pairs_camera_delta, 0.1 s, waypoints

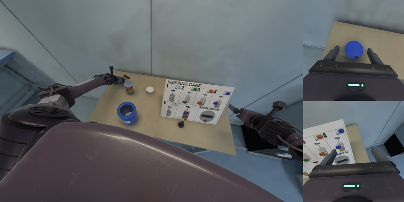R 485 49 536, 29 -29 91, 93 32 -19, 110. L -296 -206 935, 7 -24 97, 100 8 -5, 90. Base. Camera 751, 0 -51 -86

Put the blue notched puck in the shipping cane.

R: position x=-1 y=+0 z=+0 rotation rx=+0.0 ry=+0.0 rz=-0.3 | L: position x=+3 y=+10 z=+28 rotation rx=+0.1 ry=+0.0 rz=+0.0 grip=+1 | base forward=+0 left=+0 turn_left=+0.0
